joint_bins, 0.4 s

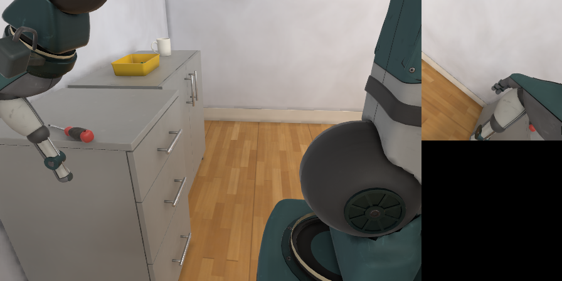R joints 1 -16 135 25 2, 444 12 308, -1 2 -100, 100 -4 -1, 96, tips 15 -11 123, 21 104 124, 4 105 125. Torso joints 480. Camera 160 277 492, 16 -88 -45, -99 -16 -4

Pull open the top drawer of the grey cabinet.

181 140 128 131 173 231 128 137 130 128 123 129 128 126 128 128
